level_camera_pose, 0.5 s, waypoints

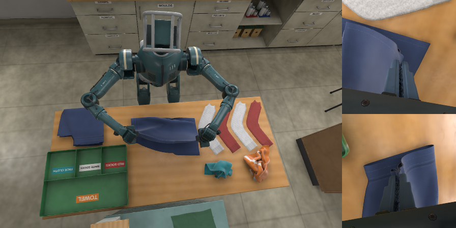R -157 1218 362, -4 93 37, -11 -38 92, 4. L 281 1168 310, -1 99 11, 12 11 -99, 3. Base. Camera 1323, 7 92 38, 100 -8 0
R461805341496593537489462592004 L570792328499599511512511401003 B500500500

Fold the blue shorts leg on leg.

R460796348497597524489476596000 L570775341500600505512505401006
